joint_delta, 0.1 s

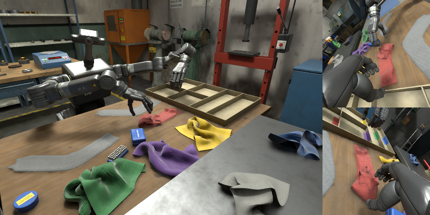R joints 120 29 -85 78 101 -55 -6, 672 -26 869, 10 14 -99, 56 81 17, 62, tips 15 8 124, 21 85 125, 4 85 125, -13 86 122, -27 85 110. L joints 121 37 -72 51 119 -90 -54, 671 236 932, 4 -13 -99, -26 96 -14, 44, tips 15 -17 125, 21 -76 125, 4 -77 125, -12 -77 122, -28 -79 109. Torso joints 80. Base. Camera 1329 -550 1272, -64 65 -42, 72 70 -2

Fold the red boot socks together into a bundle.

R497502499504495506505500t500500500i500500500m500500500r500499500l499502499 L500500500500500500500499t500500500i500500500m500500500r500500500l500500500 B500500500
